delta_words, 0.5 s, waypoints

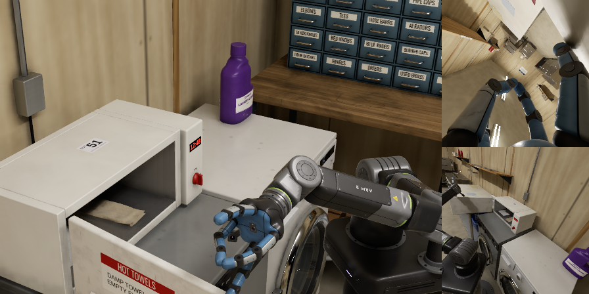R 21 651 888, -55 17 -82, 83 -2 -56, 0, tips 0 -5 146, 88 0 146, 0 5 146, -89 0 145. Camera 1845, 1 44 90, 100 -2 0

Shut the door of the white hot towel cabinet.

R right 37 down 4 away 96 tipaway 4 cw 2 tipright 3 open 1t500515490i501500499m500477485r500500500
